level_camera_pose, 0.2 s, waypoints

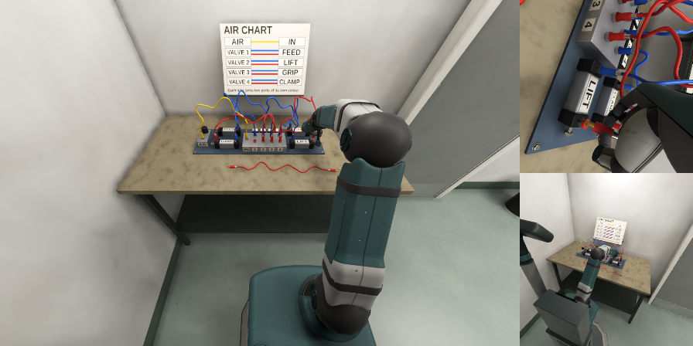R 272 512 705, 61 70 36, -68 23 70, 0, tips 17 36 105, 19 57 107, 6 45 63. Base. Head 0 49. Camera 1473, 0 75 66, 100 0 0
R568628426561570536432523570000t500500500i500500500m500500500 B500500500 E500500

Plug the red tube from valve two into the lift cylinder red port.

R570629434560566545437504578000t504521487i504480487
